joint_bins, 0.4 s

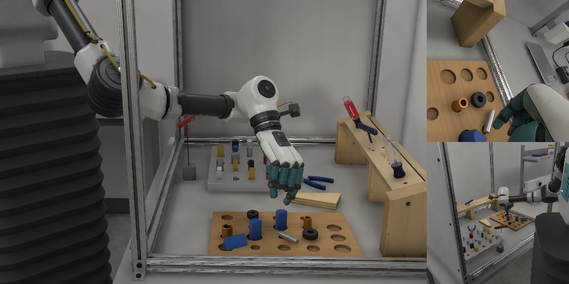R joints -2 47 77 10 -85 85, 291 -653 871, -17 1 -98, -5 -100 0, 12, tips 15 28 125, 15 66 125, 7 43 74, -10 40 66, -21 39 59. Torso joints 439. Base. Camera -414 -1327 1315, 58 75 -32, 79 -62 -1

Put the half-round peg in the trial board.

129 127 125 127 130 127 34 128 126 128 128 129 128 128 128 128 128 128 128 128 128 128 128 128 128 128
